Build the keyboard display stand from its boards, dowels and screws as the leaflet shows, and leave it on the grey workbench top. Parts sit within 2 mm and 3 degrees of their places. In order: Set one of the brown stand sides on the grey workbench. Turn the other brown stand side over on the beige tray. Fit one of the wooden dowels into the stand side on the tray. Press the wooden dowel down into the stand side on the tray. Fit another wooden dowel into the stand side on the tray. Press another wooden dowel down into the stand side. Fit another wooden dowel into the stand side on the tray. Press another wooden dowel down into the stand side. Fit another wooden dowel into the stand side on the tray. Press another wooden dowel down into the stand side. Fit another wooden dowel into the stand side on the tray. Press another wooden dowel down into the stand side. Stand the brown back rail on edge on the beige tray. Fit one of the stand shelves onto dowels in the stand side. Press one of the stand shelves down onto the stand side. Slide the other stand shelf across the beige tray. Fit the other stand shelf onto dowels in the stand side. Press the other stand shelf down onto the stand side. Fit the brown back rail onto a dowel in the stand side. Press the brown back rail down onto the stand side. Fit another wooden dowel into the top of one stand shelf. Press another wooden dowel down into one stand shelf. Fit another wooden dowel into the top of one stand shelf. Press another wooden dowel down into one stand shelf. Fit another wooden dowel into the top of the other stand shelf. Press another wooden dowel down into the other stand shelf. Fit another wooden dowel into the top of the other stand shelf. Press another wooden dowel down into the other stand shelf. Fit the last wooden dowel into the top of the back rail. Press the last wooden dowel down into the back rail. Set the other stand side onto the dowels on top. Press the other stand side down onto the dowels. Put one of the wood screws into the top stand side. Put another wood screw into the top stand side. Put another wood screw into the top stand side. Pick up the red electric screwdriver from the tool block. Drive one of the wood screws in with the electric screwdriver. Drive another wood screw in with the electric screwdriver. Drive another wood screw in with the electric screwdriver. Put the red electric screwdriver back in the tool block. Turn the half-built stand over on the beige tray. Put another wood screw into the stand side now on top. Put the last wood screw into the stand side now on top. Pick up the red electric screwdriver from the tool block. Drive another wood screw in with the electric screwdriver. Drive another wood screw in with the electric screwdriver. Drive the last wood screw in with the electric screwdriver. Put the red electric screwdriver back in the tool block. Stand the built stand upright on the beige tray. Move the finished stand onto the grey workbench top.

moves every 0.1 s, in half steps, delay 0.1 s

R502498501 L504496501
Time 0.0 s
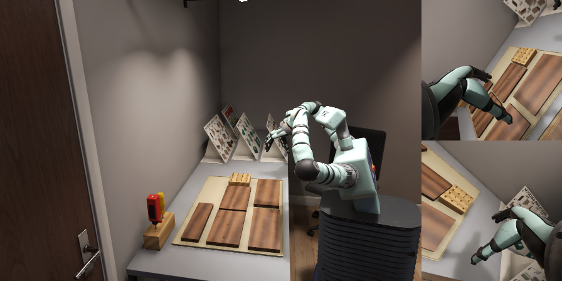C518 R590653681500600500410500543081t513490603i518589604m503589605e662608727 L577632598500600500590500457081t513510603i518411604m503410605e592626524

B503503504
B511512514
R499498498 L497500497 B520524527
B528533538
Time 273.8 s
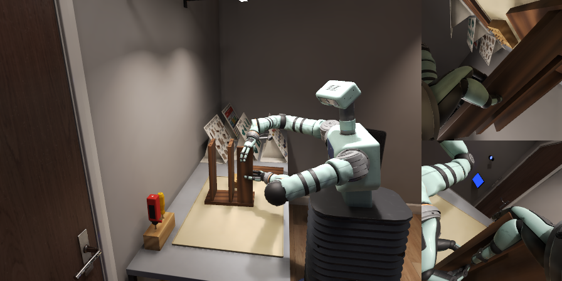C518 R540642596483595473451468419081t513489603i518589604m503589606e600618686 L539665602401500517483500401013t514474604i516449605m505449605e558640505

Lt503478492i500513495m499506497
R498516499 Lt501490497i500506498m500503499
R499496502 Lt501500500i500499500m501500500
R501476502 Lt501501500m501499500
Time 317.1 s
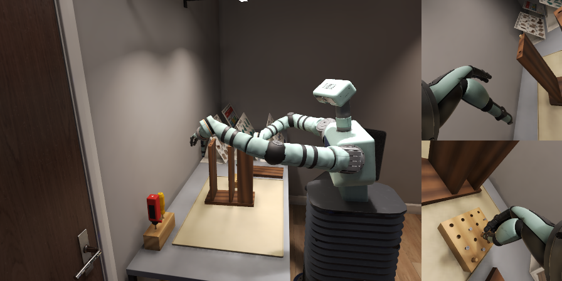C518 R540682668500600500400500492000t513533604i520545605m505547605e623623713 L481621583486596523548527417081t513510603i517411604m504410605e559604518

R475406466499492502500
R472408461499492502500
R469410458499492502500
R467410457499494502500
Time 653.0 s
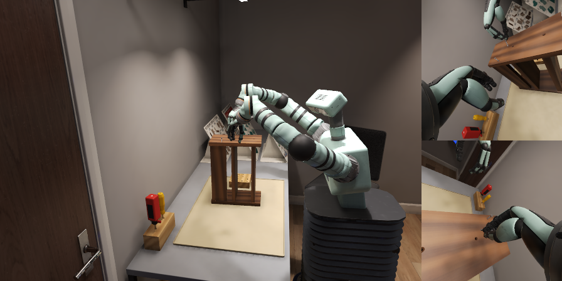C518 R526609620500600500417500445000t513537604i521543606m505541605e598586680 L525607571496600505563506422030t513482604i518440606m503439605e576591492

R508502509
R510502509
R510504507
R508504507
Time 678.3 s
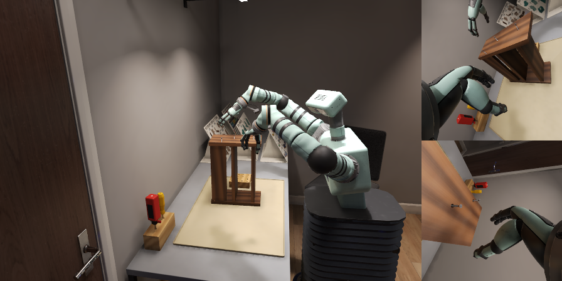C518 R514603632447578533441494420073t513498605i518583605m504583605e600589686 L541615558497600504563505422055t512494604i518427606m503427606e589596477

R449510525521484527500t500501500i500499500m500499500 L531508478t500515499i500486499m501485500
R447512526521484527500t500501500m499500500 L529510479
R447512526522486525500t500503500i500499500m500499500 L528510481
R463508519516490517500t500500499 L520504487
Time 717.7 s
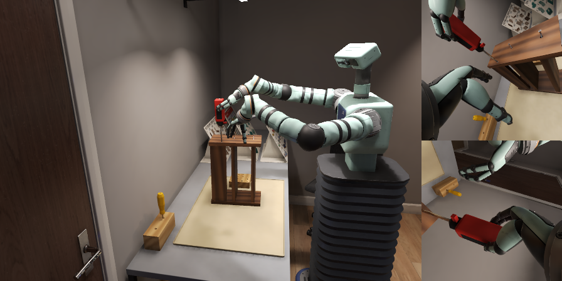C518 R510579607423555534457496410035t501517603i517562605m504565604e597573668 L526606572497600505562506422081t512511603i518413605m504410606e583583495

hold
hold
hold
hold
hold
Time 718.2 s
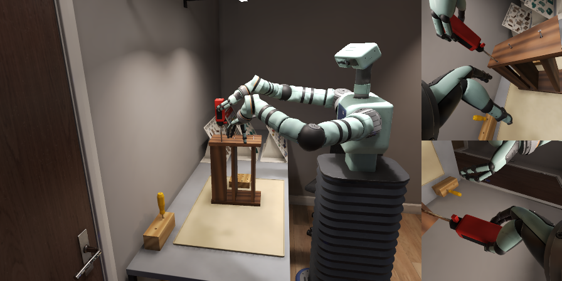C518 R510579607423555534457495410035t501517603i517562605m504565604e597573668 L526606572497600505562506422081t512511603i518413605m504410606e583583495

hold
hold
hold
hold
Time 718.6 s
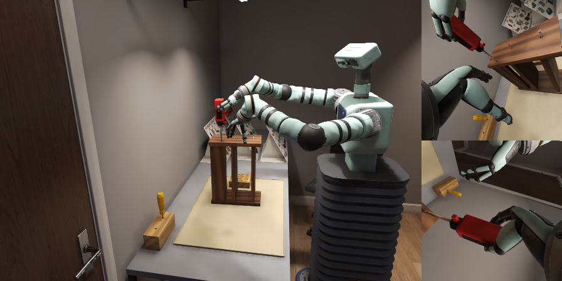C518 R510579607423555534457496410035t500517603i517562605m504565604e597573668 L526606572497600505562506422081t512511603i518413605m504410606e583583495

R497516512
R499506510
R499500510
R502494509
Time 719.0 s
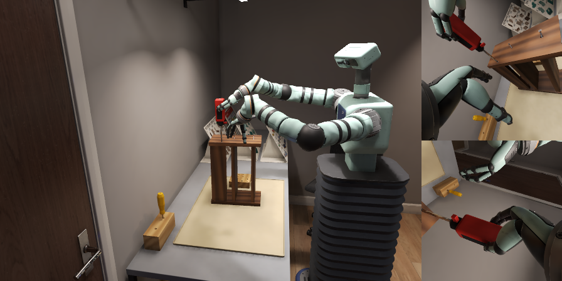C518 R510579607424555534457496410035t502516603i518562605m505565604e597572668 L526606572497600505562506422081t512511603i518413605m504410606e583583495

R504496507
hold
hold
hold
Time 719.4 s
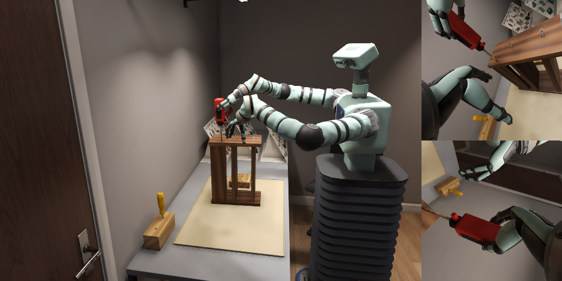C518 R510578608425556535456497410035t505516604i518562605m505565605e597571668 L525606572497600505562506422081t512511603i518413605m504410606e583582494

R503494503t512551471i498464484m499479493
R503488505t510546477i498469487m499482494
R503480503t508540483i498473490m499485496
R505472504t506534488i498477493m499487497
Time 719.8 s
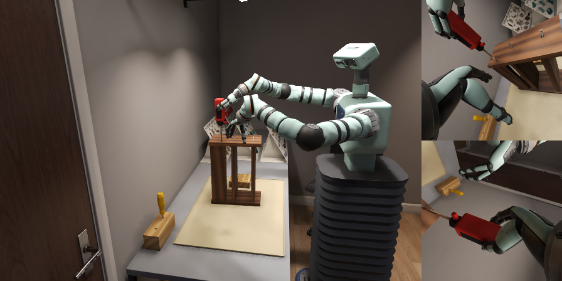C518 R509577608425556536455498411035t506516604i519562605m505565605e597570668 L525607572497600505562506422081t512511603i518413605m504410606e583583494

R508462502t507529492i498481495m499488497
R510454503t507526493i501482495m499489497
R517444507499502502500t506525494i500483496m499490498
R527440516t504524494i500484496e513468514
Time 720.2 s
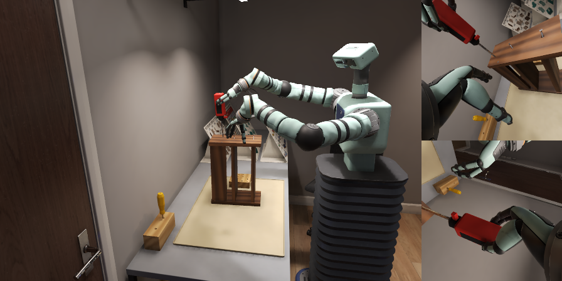C518 R510569608425556537455498411036t506515604i518563605m504565605e598565667 L526606572497600505562506422081t512511603i518413605m504410606e583582494

R542448527497502503500t503523495i499485497m500491498e515472534
R553464538497504503500t502522495i499486497m500492498
R561486543497504503500
R561510541495504503500t502521496i499487497
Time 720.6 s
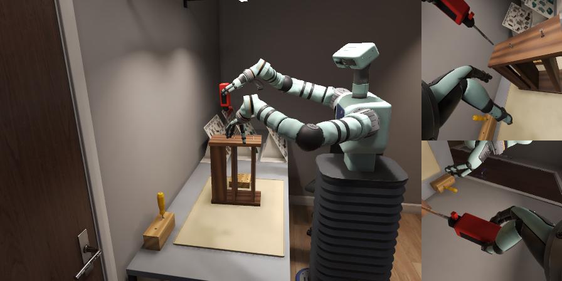C518 R518560613425554537453496412037t506514604i519562606m505565606e601561674 L525606572497600505562506422081t512511603i518413605m504410606e583582494

R546528530495504503500
R526540518t502521496
R512536508
R504526501
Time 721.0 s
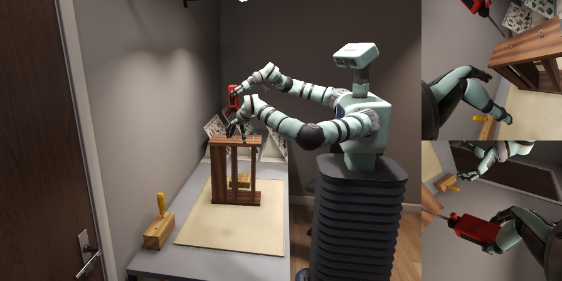C518 R527566620424554537452493413037t504514604i518562605m505565606e605565685 L526606572497600505562506422081t512511603i518413605m504410606e583582494

R502514499
hold
hold
hold
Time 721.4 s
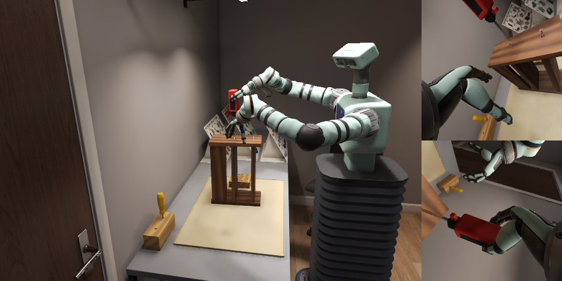C518 R527570620425554538451493413037t504514604i518562605m505565606e605567686 L525607572497600505562506422081t512511603i518413605m504410606e583582494

Rt502521496
hold
hold
R502496499
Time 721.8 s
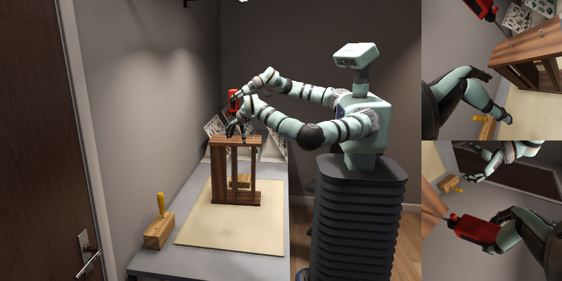C518 R527570620425554537452493413036t503514604i518562605m505565606e605567686 L525607572497600505562506422081t512511603i518413605m504410606e583582494

hold
R504496501499500502500
hold
Rt502520496m500492498
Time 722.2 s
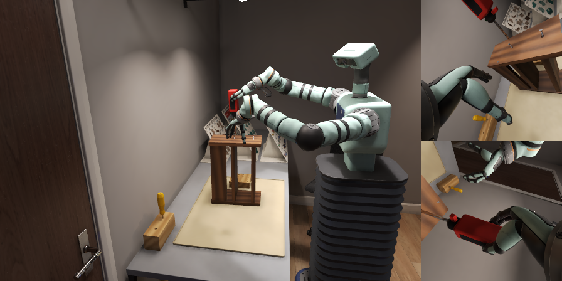C518 R527570620424554537452493413036t503514604i518562605m505565606e604567686 L525607572497600505562506422081t512511603i518413605m504410606e583582494

hold
R504498501499500504500
R504500499
R504500499497500503500
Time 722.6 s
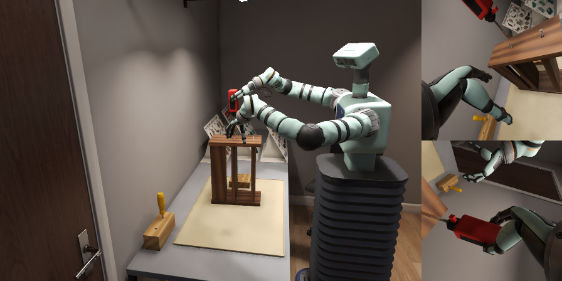C518 R527570620424553537452492413036t502515603i518562605m505565606e604568686 L525607572497600505562506422081t512511603i518413605m504410606e583582494

R502500501497500503500
hold
hold
hold
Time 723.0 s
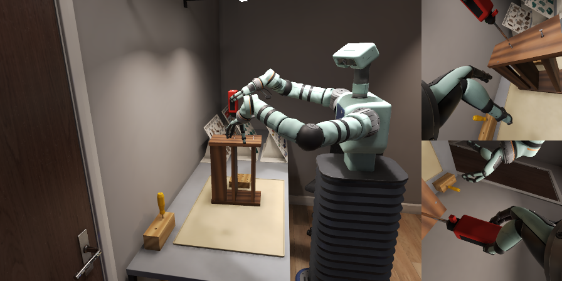C518 R527571619423552536452489413036t502515603i519562605m505565606e604569686 L525607572497600505562506422081t512511603i518413605m504410606e583582494

R504496499
R503496497
R502496494
R502496494
